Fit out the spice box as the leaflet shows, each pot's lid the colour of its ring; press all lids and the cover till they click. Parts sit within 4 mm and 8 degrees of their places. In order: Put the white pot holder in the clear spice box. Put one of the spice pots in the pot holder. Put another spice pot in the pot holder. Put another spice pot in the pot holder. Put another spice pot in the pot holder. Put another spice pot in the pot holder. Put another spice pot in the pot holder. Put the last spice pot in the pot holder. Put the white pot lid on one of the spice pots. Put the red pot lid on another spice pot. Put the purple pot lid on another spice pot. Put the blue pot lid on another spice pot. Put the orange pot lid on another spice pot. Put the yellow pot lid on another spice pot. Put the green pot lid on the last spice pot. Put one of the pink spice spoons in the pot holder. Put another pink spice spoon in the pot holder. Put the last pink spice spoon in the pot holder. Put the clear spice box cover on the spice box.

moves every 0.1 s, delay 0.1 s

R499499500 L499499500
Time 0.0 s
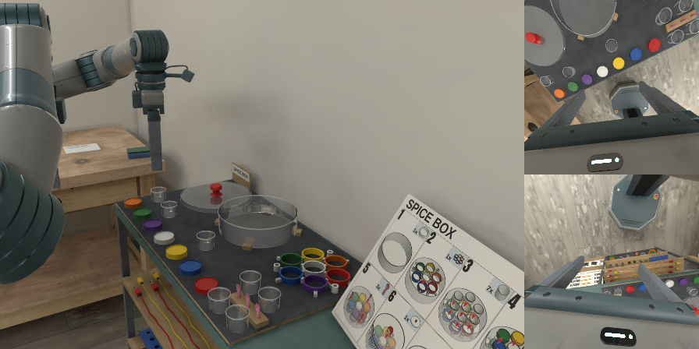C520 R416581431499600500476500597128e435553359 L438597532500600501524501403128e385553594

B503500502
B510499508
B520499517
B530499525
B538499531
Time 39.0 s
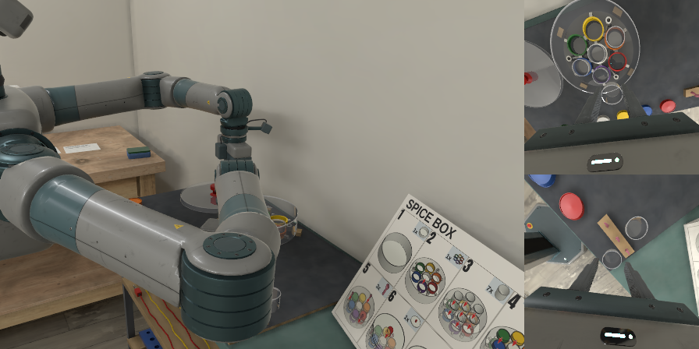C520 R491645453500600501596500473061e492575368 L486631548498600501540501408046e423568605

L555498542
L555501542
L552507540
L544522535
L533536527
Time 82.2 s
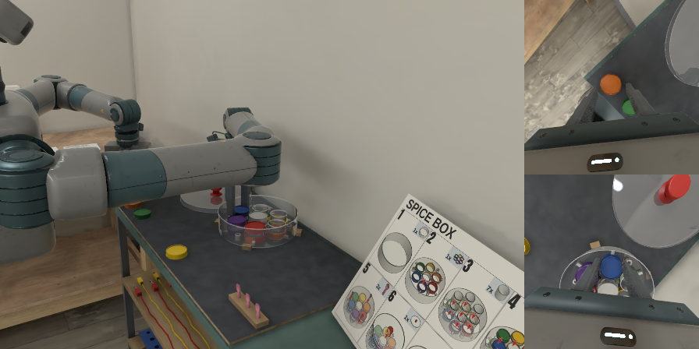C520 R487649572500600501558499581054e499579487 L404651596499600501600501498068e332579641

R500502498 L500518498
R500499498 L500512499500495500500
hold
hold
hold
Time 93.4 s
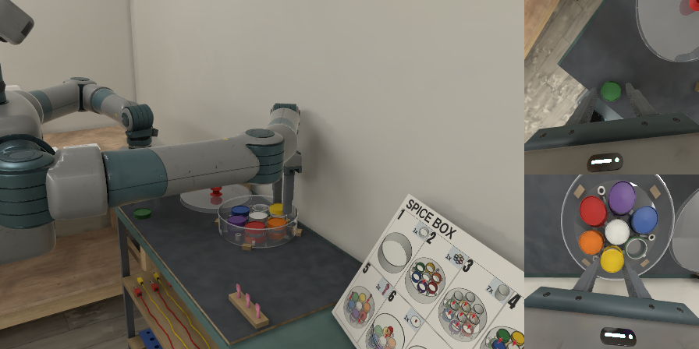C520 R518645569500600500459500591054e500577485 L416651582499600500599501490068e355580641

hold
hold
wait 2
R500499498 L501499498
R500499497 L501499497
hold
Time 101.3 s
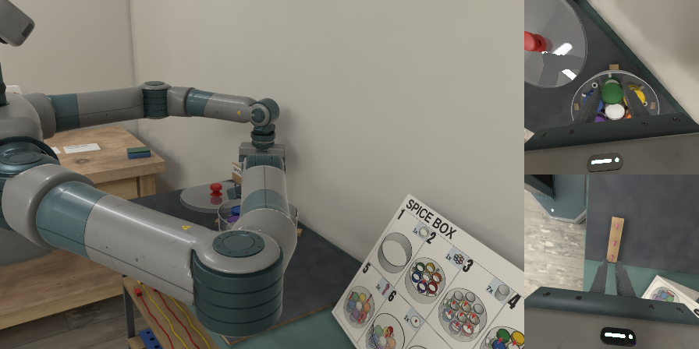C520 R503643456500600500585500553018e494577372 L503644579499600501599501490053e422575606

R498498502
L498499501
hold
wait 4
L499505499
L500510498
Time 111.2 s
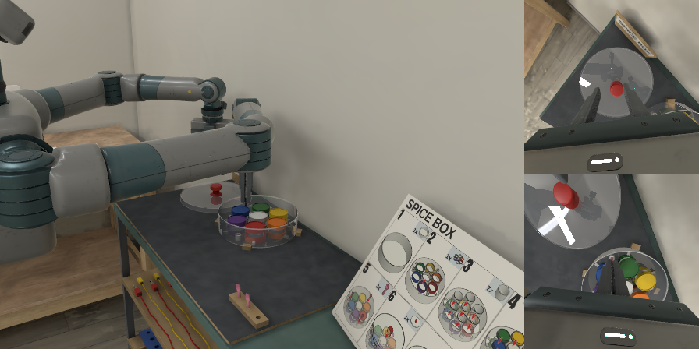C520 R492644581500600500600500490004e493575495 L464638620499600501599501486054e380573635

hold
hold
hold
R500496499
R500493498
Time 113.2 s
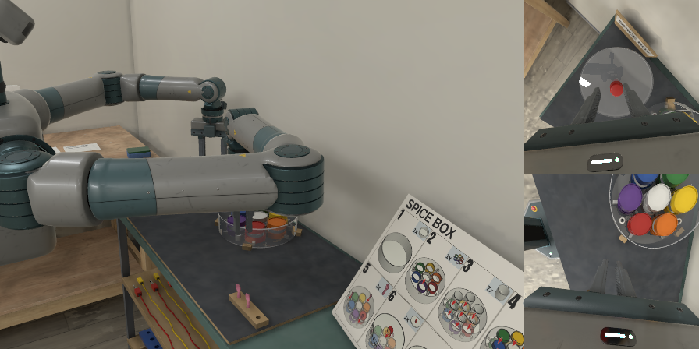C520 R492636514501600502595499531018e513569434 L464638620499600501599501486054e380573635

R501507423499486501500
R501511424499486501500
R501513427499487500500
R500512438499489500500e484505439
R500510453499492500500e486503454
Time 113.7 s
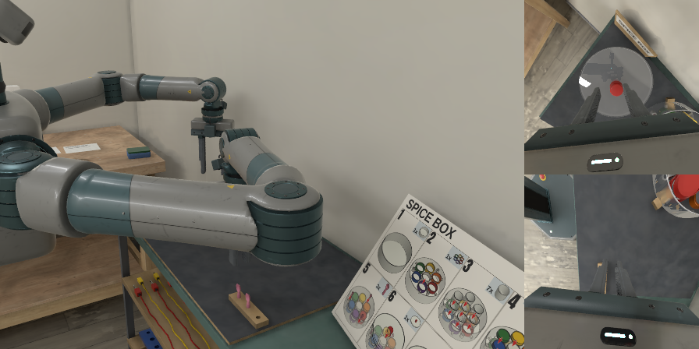C520 R491640484500600502588499548018e509573403 L464638620499600501599501486054e380573635

R500506472499495500500e491501475
R499504486e496504488 L499500500
R499502495e499503497
hold
R499500499
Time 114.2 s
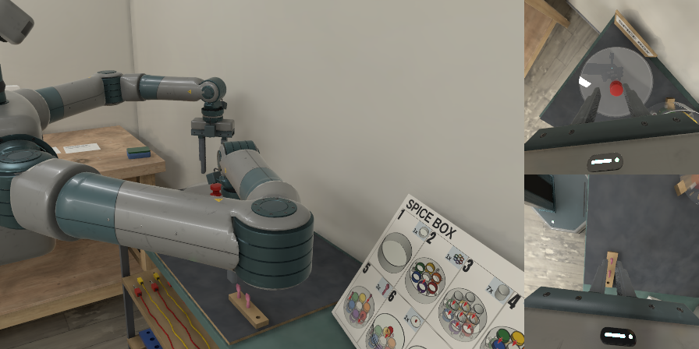C520 R491643475500600501585499553018e505574391 L465638620499600501599501486054e380573635

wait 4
R499499501
R499499502
hold
hold
hold
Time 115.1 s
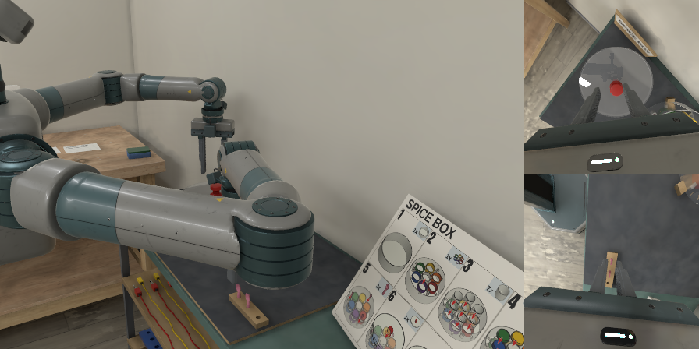C520 R491643475500600501585499553018e505574391 L465638620499600501599501486054e380573635

hold
R499509500
R499517500
R499518500
R499512500
R499505500500500500500
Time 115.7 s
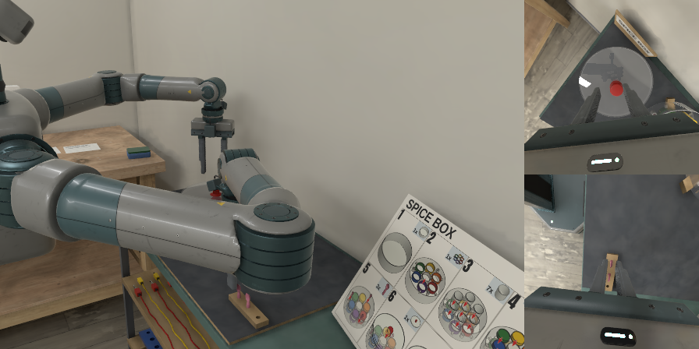C520 R491647476500600501585500553018e505577392 L465638620499600501599501486054e380573635

hold
hold
R499500499500500500481
hold
hold
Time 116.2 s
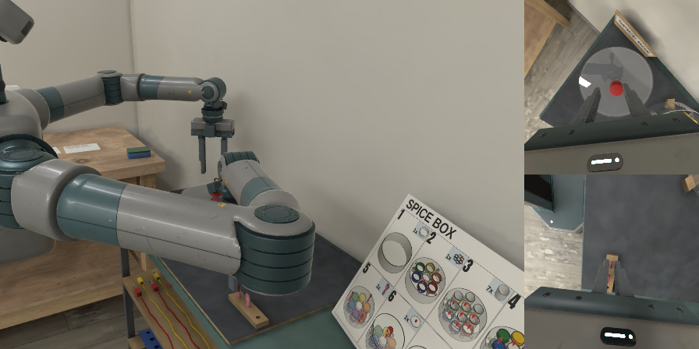C520 R491648476500600501585500553004e505577392 L464638620499600501599501486054e380573635

hold
R499498500
R498488499 L500500497
R498474500 L502502494
R498456502500502500500 L504508489
R498444507500504500500e503472509 L506512485
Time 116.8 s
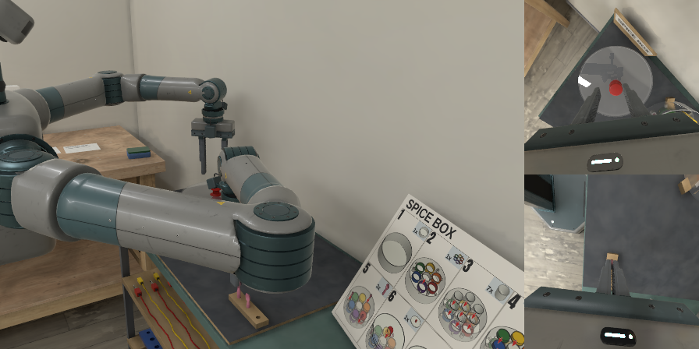C520 R491644475500600501585500553004e505576392 L465638619499600501599501486054e381573635

R497447521499509500500e508471527 L505512487
R496457537499513500500e512474544 L503508491
R493474554499516500500e515481562
R492485566500517500500e514487572
R491494573500517500500e511491579
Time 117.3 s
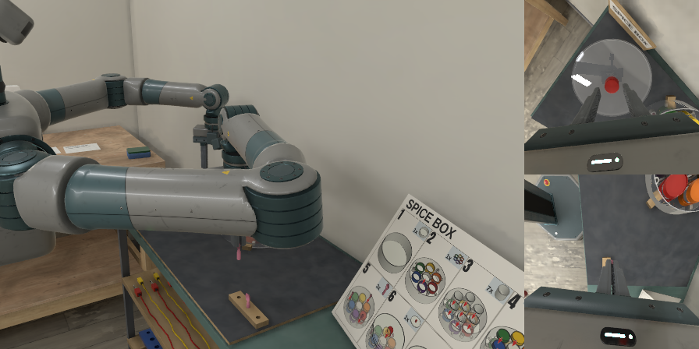C520 R491627488500600500592500540004e509566403 L467642615499600501599501486054e383575634

R492497575501518500500e506492579
R493498575501518499500e502494577
R494497574501518499500
R493497574501517499500
R492499574501517499500
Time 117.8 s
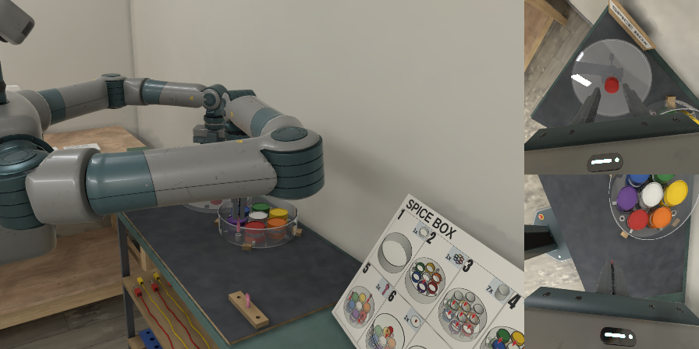C520 R489626518500600499599501516004e513562434 L467642615499600501599501486054e383575634

R492503571502518499500
R493508563502517499500
R495521546502514499500
R497533527501510499500
R499538511501506500500
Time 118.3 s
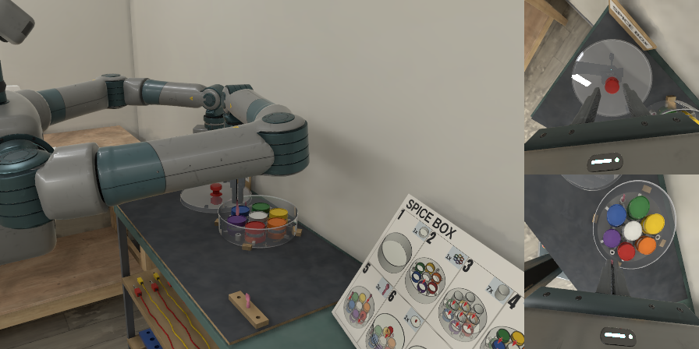C520 R487629543500600500600500494004e509563460 L466642615499600501599501486054e383575634

R501535503
R501524499
R500515498
hold
R500504498
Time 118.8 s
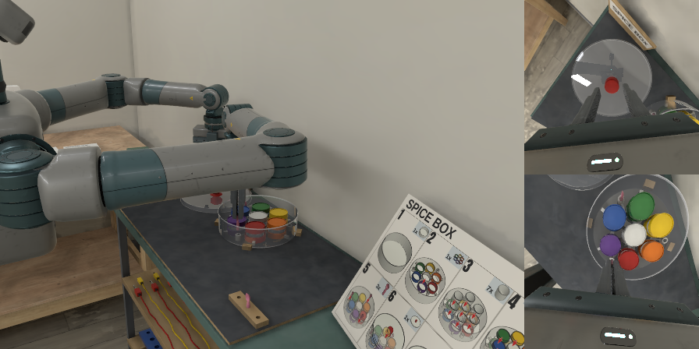C520 R488641545500600500599500490004e509570463 L467642615499600501599501486054e383575634

hold
hold
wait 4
R499499497
hold
hold
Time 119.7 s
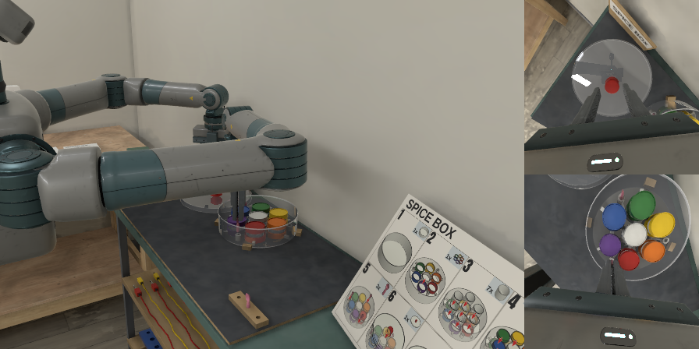C520 R488641545500600500599500490004e509571463 L466642615499600501599501486054e383575634

hold
hold
R500499499
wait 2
R501504499
R502508499
R502508498
hold
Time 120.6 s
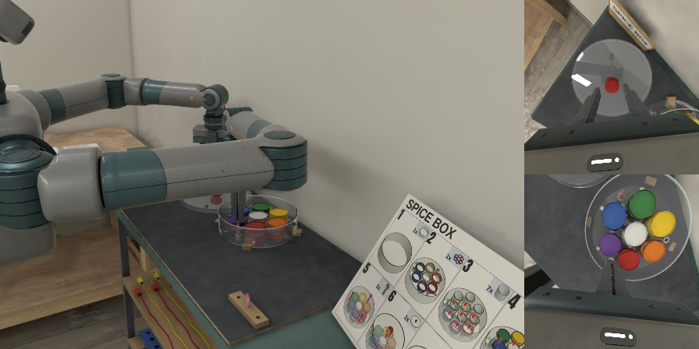C520 R488643545500600500599500490004e509572462 L466642615499600501599501486054e383575634

hold
hold
hold
R499499499
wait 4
R500503499
R500506499500500500515
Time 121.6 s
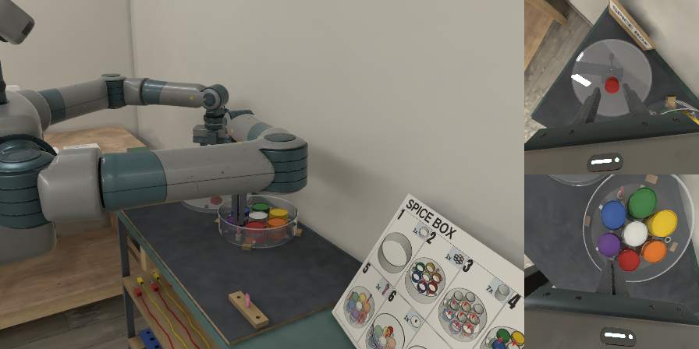C520 R488644544500600500599500490004e509572462 L466642615499600501599501486054e383575634

R500506499500500500505
hold
R500500499
R500498499
R500489499e499491502
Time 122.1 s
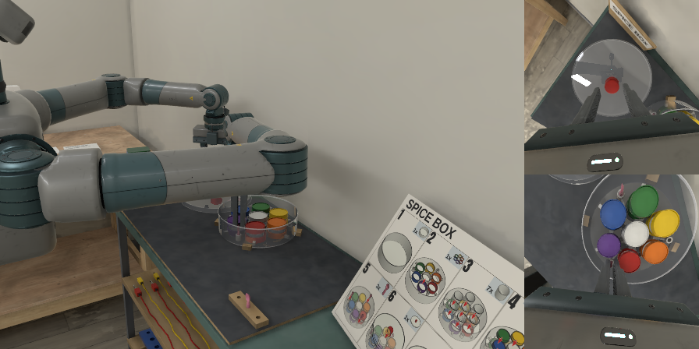C520 R488646544500600500599500490007e509573462 L467642615499600501599501486054e383575634

R500481498
R499478497
R498482493500499500500
R501488481500496500500
R503492466500492500500
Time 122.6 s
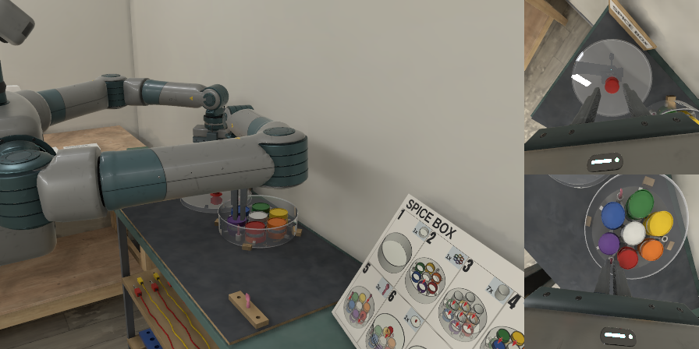C520 R488640544500600500599500490007e509569462 L466642615499600501599501486054e383575634

R507495451500489500500
R509497440500486500500
R511498433500484500500
R511499431500483500511
R510499432499483500500
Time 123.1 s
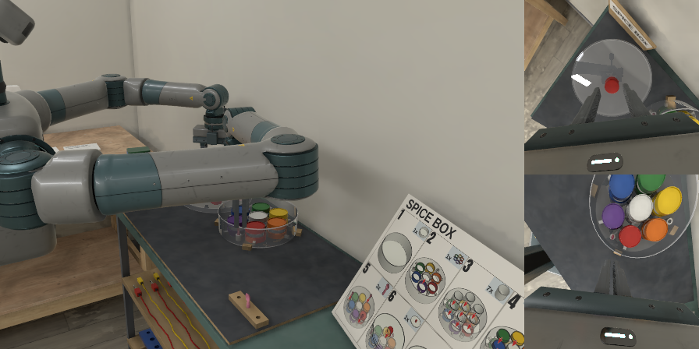C520 R490638526501600501600499505007e513568444 L467642615499600501599501486054e383575634

R509500433499484500500
R509501434499484501500e497501435
R509502433499484501500
R510501432499483500500
R510500431499483500500
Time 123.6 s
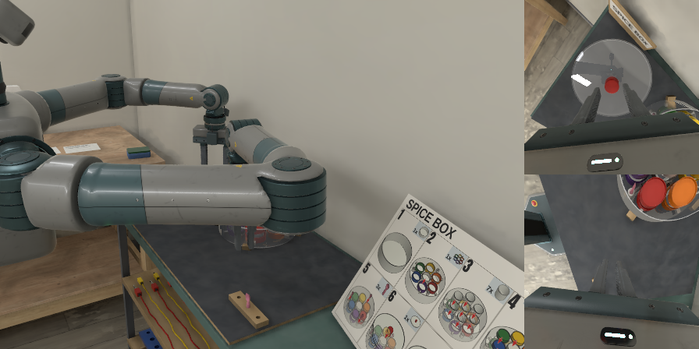C520 R494639499500600501596499528018e512569416 L467642615499600501599501486054e383576634

R510500432499484500500
R509501436500484500500
R507506446500487500500
R504510458499490500500e483504458
R501511474e490502476
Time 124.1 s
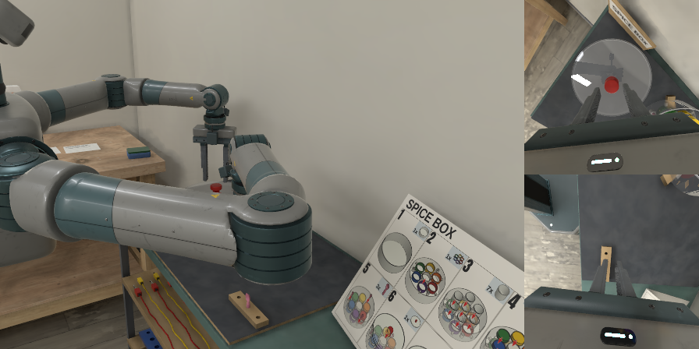C520 R497639473500600501587499549018e503572387 L467642615499600501599501486054e383576634

R500508487499497500500e496503492
Re499503498
R499503498
hold
hold
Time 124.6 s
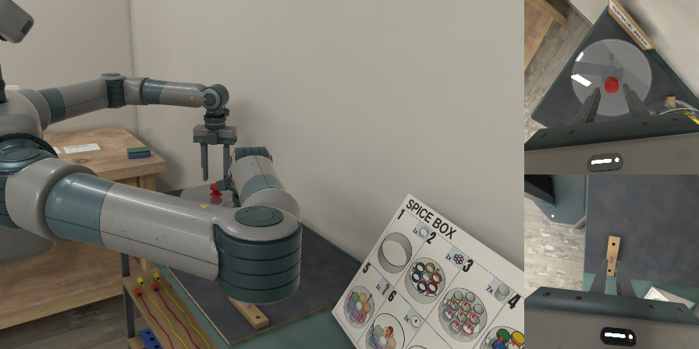C520 R497643466500600501585500553018e500573381 L467642615499600501599501486054e383575634

hold
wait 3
R498499501
hold
hold
hold
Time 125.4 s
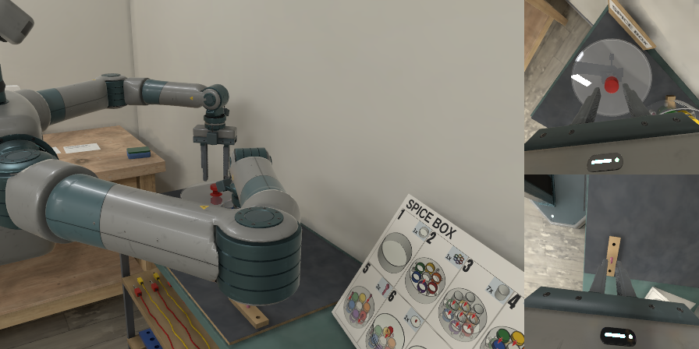C520 R497643466500600501585500553018e500573381 L467642615499600501599501486054e383575634

hold
R499506501
R499513502
R499514501
R499510500
hold
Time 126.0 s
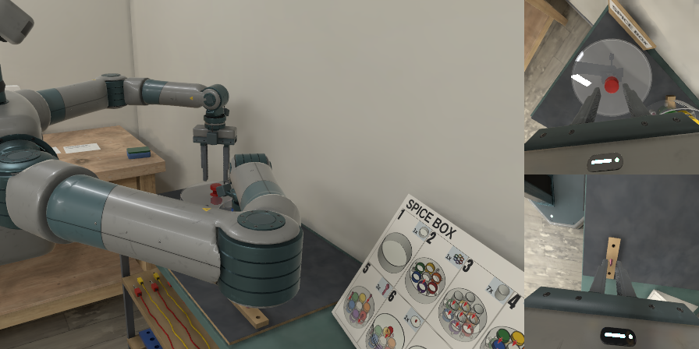C520 R497647467500600500585500553018e501575382 L467642615499600501599501486054e383575634

hold
hold
R499499500500500500481
hold
hold
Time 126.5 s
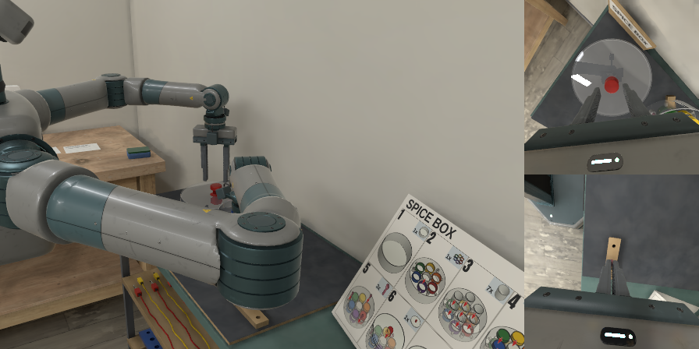C520 R497647467500600500585500553004e501575382 L467642615499600501599501486054e383575634

hold
R499497500
R499488500
R500476500
R500461501
R501451504500501500500e502478507
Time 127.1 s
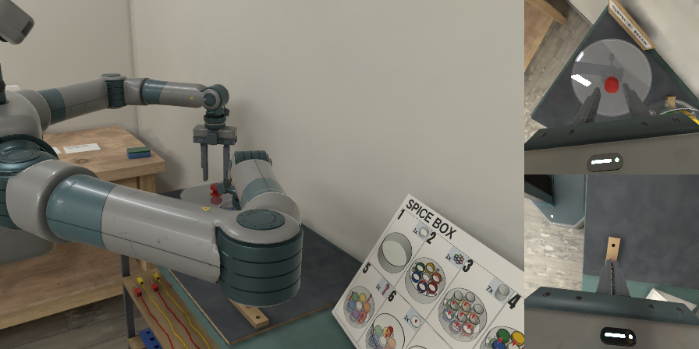C520 R497643467500600501585500553004e501574382 L467642615499600501599501486054e383575634

R504455517500504500500
R507466531500507500500
R510482547500510500500
R511492559500512499500
R511497566501513499500
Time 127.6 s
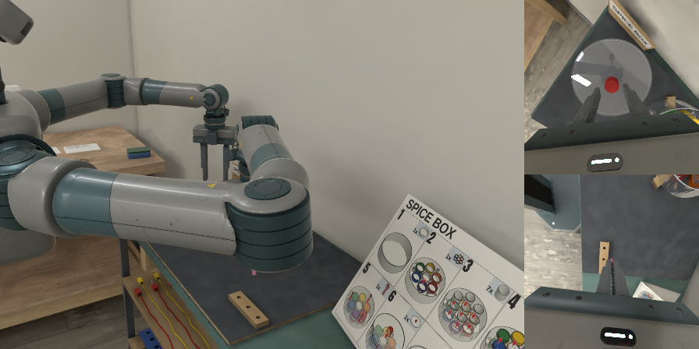C520 R500629477500600501589500546004e504567390 L467642615499600501599501486054e383575634

R511498569501513498500e516493569
R513498569502514498500
R515498569502514498500
R516498568502514499500
R516500567501514499500
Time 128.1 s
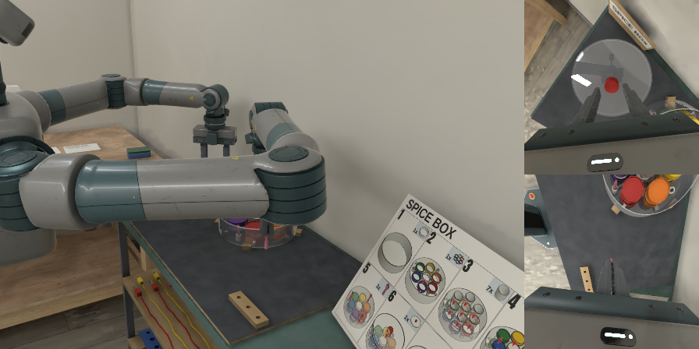C520 R507629504501600501596499529004e512564416 L467642615499600501599501486054e383575634

R516500567501514499500
R516501567502514498500
R515501567502513498500
R515502567502513498500
R515501567502514498500
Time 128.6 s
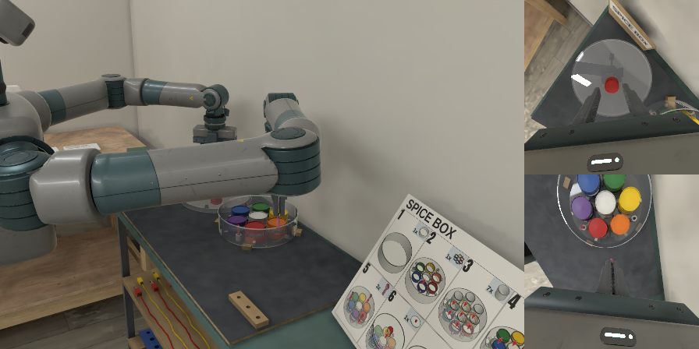C520 R515629531502600501599498510004e512564443 L467642615499600501599501486054e383575634

R517500567502514498500
R516499562502513498500
R514501554502511498500
R510512537
R507524520501504499500
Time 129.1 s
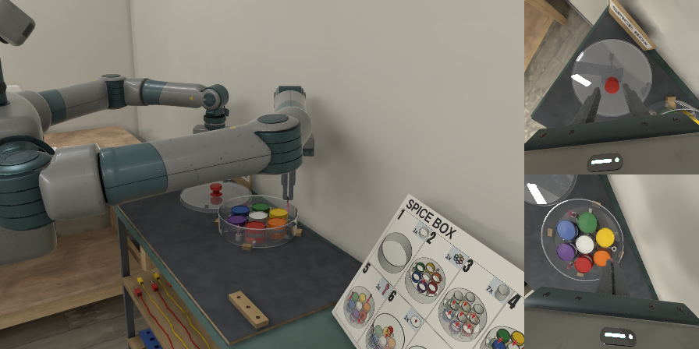C520 R521630556503600502600497492004e507565469 L467642615499600501599501486054e383575634

R504530507501502499500
R501530500
R500521498e500509503
R499513498e499505502
R499505499e499503503 Le504499498
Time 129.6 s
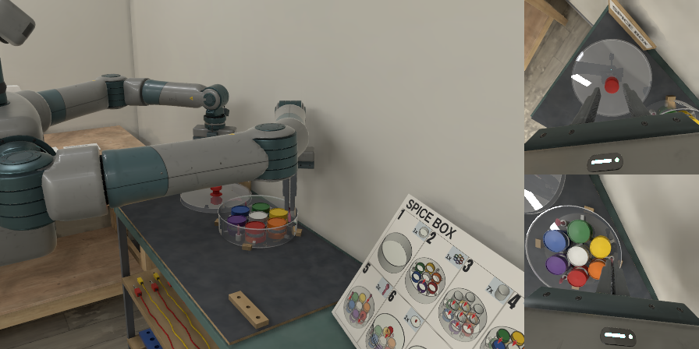C520 R523640559504600502599496490004e505571474 L467642615499600501599501486054e383575634

R499502499
hold
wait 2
R500499499
hold
hold
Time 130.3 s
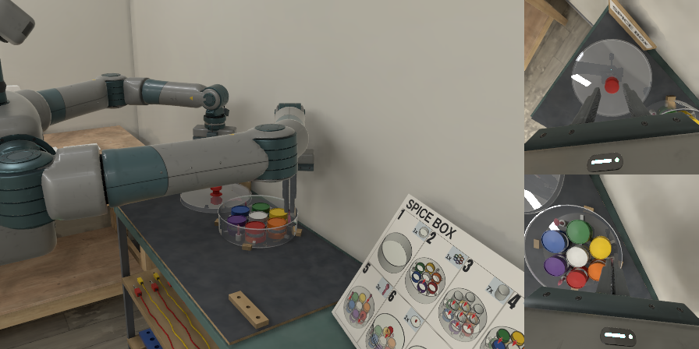C520 R523642560504600503599496490004e505571474 L467642615499600501599501486054e383575634

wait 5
R500499497
hold
hold
hold
hold
R500498498
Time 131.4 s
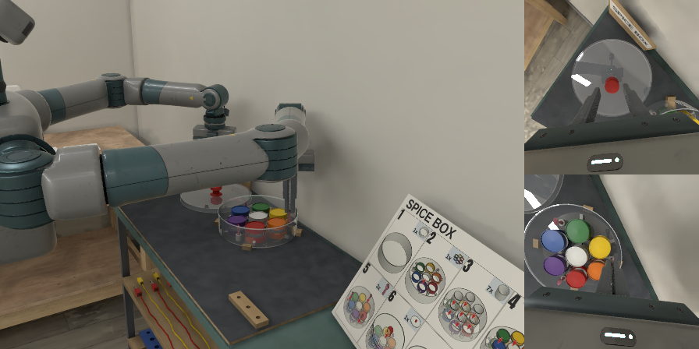C520 R523642559504600503599496490004e505571474 L466642615499600501599501486054e383575634

hold
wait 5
R500504498
R500508499
R500508498
R500505499
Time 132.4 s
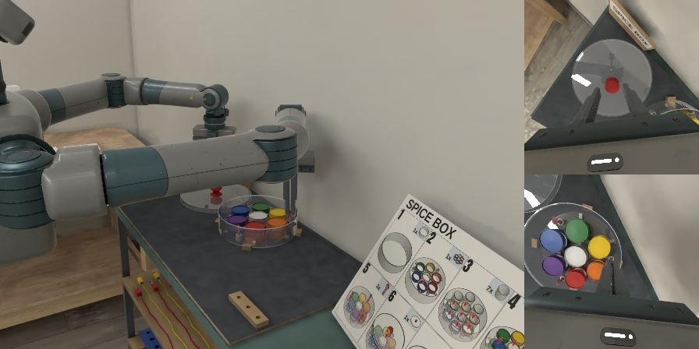C520 R523643559504600503599496490004e505572473 L466642615499600501599501486054e383575634

hold
hold
hold
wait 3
L500519499
L501535498
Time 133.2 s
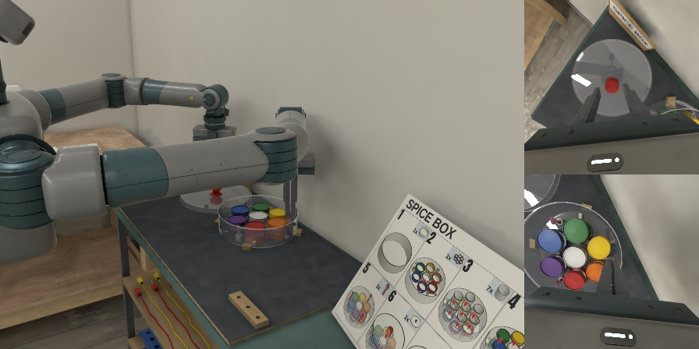C520 R523644559504600503599496490004e505572474 L467642615499600501599501486054e383575634

R499501499 L501537499
R499504499 L501524500
hold
L500503499
hold
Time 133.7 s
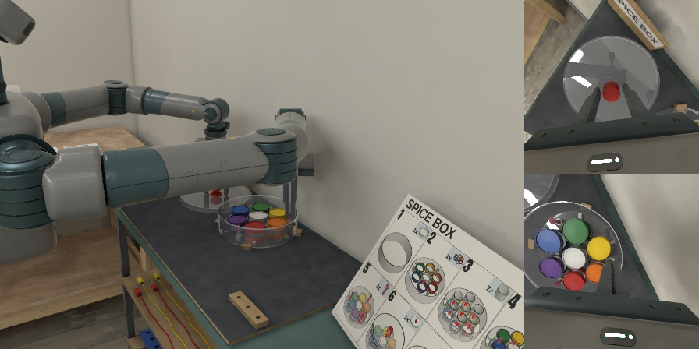C520 R523645559504600503599496490004e505573474 L467653615499600501599501486054e384580634

R499499498500500500515 L500499499500500500470
R500500499500500500505 L500499499
hold
hold
R499497499 L500497498
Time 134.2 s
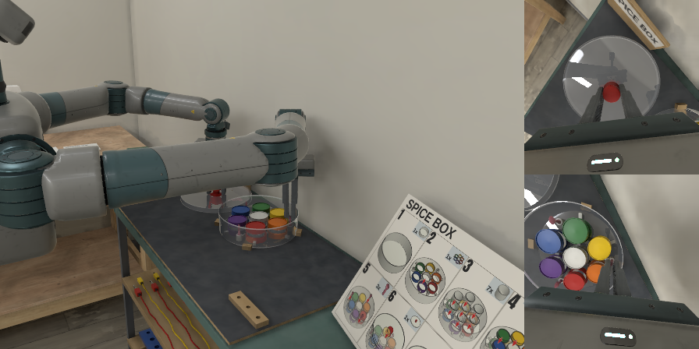C520 R523645559504600502599496490007e505573474 L467653615499600501599501486036e384580633

R499486498 L499487498
R498473497 L500473498
R496461488 L500456497
R492456477 L503445493
R489465459500500501500 L512447479
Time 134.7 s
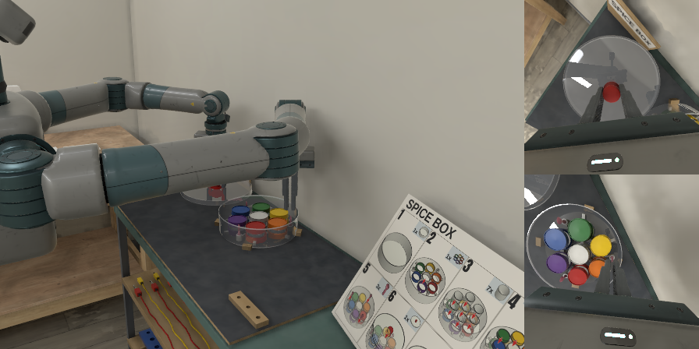C520 R523637558504600503599496490007e506570473 L467645615499600500599501486036e383577634

R486478443 L523455464
R484490432499500502500 L532471451
R481495428499500502540 L538483444e550490475
R479497427498500503540 L540491441e553492471
R476497426498500503540 L541495440
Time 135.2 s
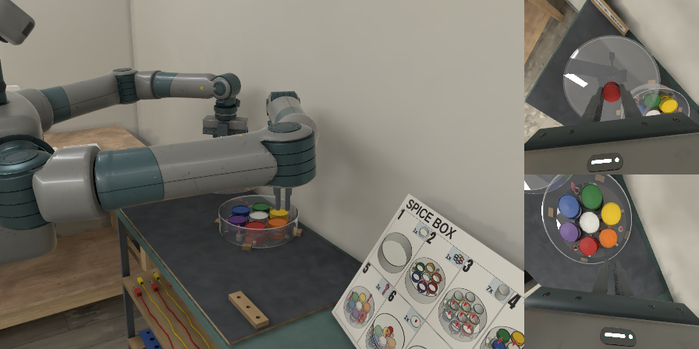C520 R516630535503600503599497490028e511564451 L477631599499600501599501486036e395570628

R475498426498500502526 L540497439
R475499428498500502500 L540499438
R479500440e500499448 L541501437
R484500454 L540505438
R490500472 L535511448
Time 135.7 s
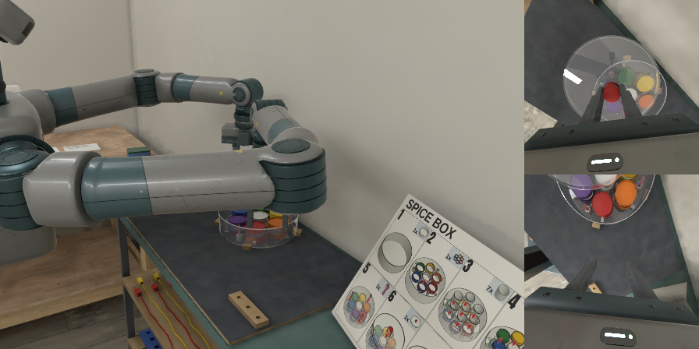C520 R506629509502600501599498490069e513564425 L493631574498600501599502486036e415568613

L526516461
L515515477
L507510489
L502505496
L500503499
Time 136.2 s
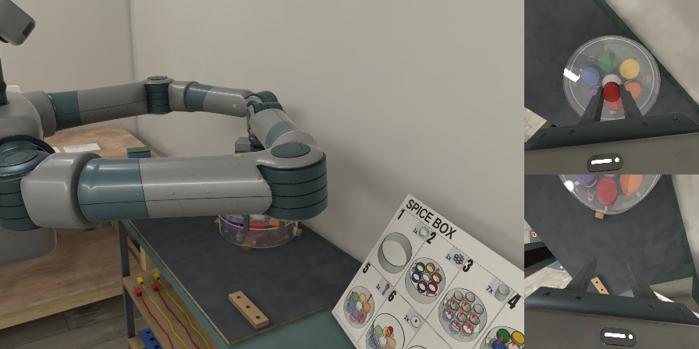C520 R504630504501600501599499490069e512564419 L501636561499600501599501486036e426571602

R498499500
hold
hold
L498499501
hold
hold
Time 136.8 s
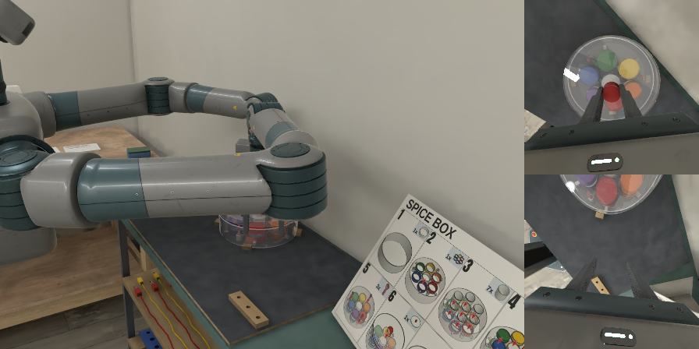C520 R504630503501600501599500490069e512564419 L502637561499600501599501486036e426571601

hold
hold
R498499501 L497499501
R498499502
hold
hold
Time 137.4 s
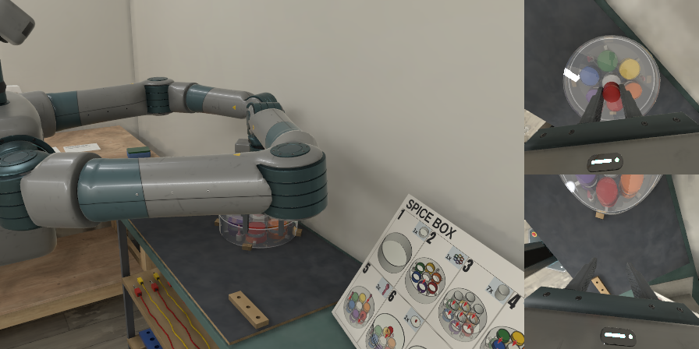C520 R504630504501600501599500490069e512564419 L501637561499600501599501486036e426571602

hold
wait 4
L499505501
L499511502
L499511502
hold
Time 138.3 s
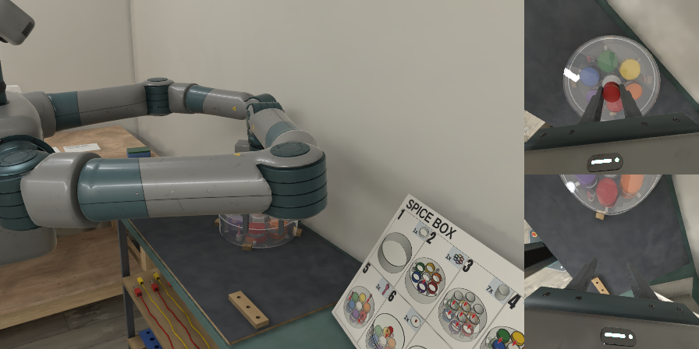C520 R504630504501600501599499490069e512564420 L501638561499600501599501486036e426572602

hold
hold
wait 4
L499503500
L499508500
L499513500
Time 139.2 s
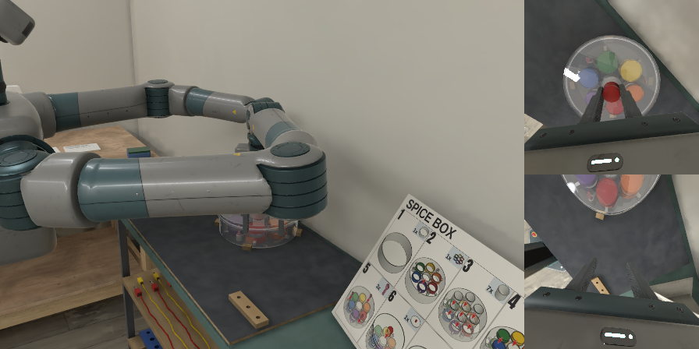C520 R504630504501600501599500490069e512564420 L502640562499600501599501486036e426573602

L499516500
L499520501
L499524501
L499524501
L499523501
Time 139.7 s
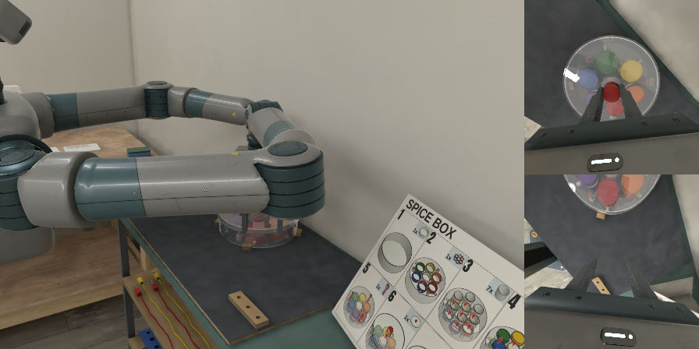C520 R503629504501600501600499490069e512564420 L501642562500600501599500486037e426575602

L499516501
L499508500
L498503500
L498500500500501500514
L498499500500501500509
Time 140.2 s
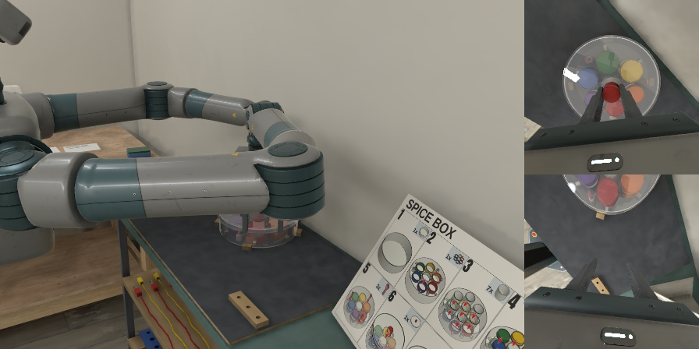C520 R504630504501600500599499490069e512564420 L501642562499600501599501486037e426575602

hold
L498499499500500500500
L498497499
L498492499
L498484500
